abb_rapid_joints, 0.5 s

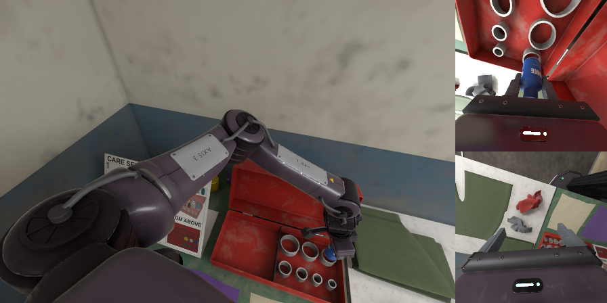R joints 15 130 -2 134 -70 38 89, 320 -354 412, 0 0 -100, -71 71 0, 110. L joints 83 11 -115 75 -44 -5 104, 543 -27 102, 20 -24 -95, 77 64 0, 40. Torso joints 852. Base. Head 43 43. Camera 117 54 769, 53 50 -68, 68 -73 0
T_ROB_R: MoveAbsJ [15.3,130.2,-2.2,134.0,-70.2,37.6,89.3], vmax, fine, tool0;
T_ROB_R: g_MoveTo 110.0;
T_ROB_L: MoveAbsJ [82.6,11.2,-115.4,74.7,-44.5,-5.1,104.2], vmax, fine, tool0;
T_ROB_L: g_MoveTo 40.1;
Set_torso [852.5];
Set_base [0.0,0.0,0.0];
Set_head [42.9,43.0];

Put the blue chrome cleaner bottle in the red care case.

T_ROB_L: MoveAbsJ [82.0,11.2,-115.7,74.2,-43.9,-5.2,103.7], vmax, fine, tool0;
T_ROB_L: g_MoveTo 27.9;
Set_head [42.9,43.1];
